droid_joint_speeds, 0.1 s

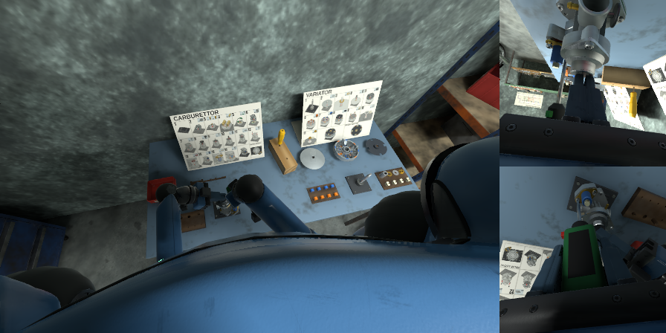R joints -41 -12 132 -3 -101 10, 332 -8 242, 28 17 -94, -51 86 1, 46. L joints 1 -11 102 51 -91 -90, 367 50 152, 1 -77 -63, 100 0 0, 2. Torso joints 844. Base. Camera 90 -12 930, 45 -9 -89, -20 -98 0

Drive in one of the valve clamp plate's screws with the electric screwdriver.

[0.02, 0.03, 0.05, 0.04, -0.08, -0.14, 0.66, 0.00, -0.01, 0.01, 0.00, 0.00, 0.00, 0.94, 0.001, 0.000, 0.000, 0.00]
